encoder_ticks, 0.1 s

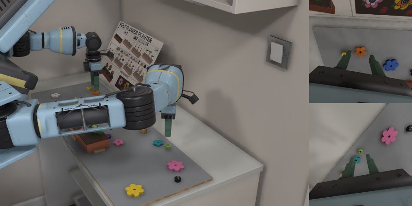R joints 128 38 -102 76 -82 85 -99, 615 -275 86, 0 0 -100, -70 -71 0, 34. L joints 120 28 -96 52 94 -85 3, 673 285 50, 0 0 -100, -35 -94 0, 54. Torso joints 357. Base. Camera -214 -1161 784, 59 68 -44, 76 -65 1
3506,2480,890,2907,1112,3011,925,34,3416,2364,953,2636,3115,1083,2083,54,357,0,0,2048

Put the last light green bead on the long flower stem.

3517,2477,853,2906,1125,2980,921,34,3426,2368,955,2642,3116,1077,2086,54,352,0,0,2048
